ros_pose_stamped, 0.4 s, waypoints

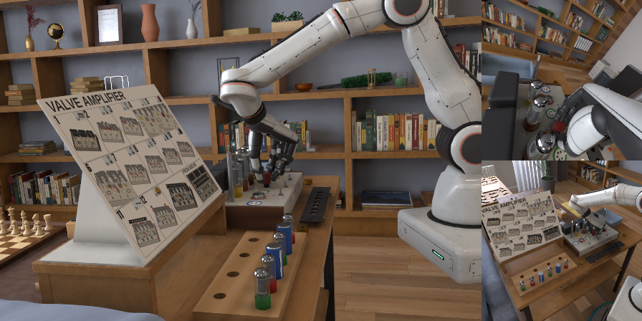R 497 -246 876, 9 -15 -98, -84 -54 0, 18, tips 19 43 176, 34 82 179, 8 82 177, -13 58 82, -31 59 74. Base. Camera 699 1028 1178, -10 -98 -20, -99 12 -6
pose: {position: {x: 0.4971, y: -0.2457, z: 0.8756}, orientation: {x: 0.874, y: -0.479, z: 0.077, w: 0.042}}
gripper: {position: 0.0184}
thumb: {thumb_x: 0.0188, thumb_y: 0.0425, thumb_z: 0.1763}
index: {index_x: 0.0343, index_y: 0.0825, index_z: 0.1785}
middle: {middle_x: 0.0083, middle_y: 0.0820, middle_z: 0.1769}
ring: {ring_x: -0.0132, ring_y: 0.0583, ring_z: 0.0817}
little: {little_x: -0.0311, little_y: 0.0593, little_z: 0.0740}
base: {forward: 0.0000, left: 0.0000, turn_left: 0.000}

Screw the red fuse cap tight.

pose: {position: {x: 0.4975, y: -0.2464, z: 0.8747}, orientation: {x: 0.874, y: -0.478, z: 0.077, w: 0.042}}
gripper: {position: 0.0358}
thumb: {thumb_x: 0.0202, thumb_y: 0.0366, thumb_z: 0.1762}
index: {index_x: 0.0339, index_y: 0.0931, index_z: 0.1780}
middle: {middle_x: 0.0083, middle_y: 0.0939, middle_z: 0.1776}
ring: {ring_x: -0.0142, ring_y: 0.0577, ring_z: 0.0869}
little: {little_x: -0.0304, little_y: 0.0571, little_z: 0.0777}
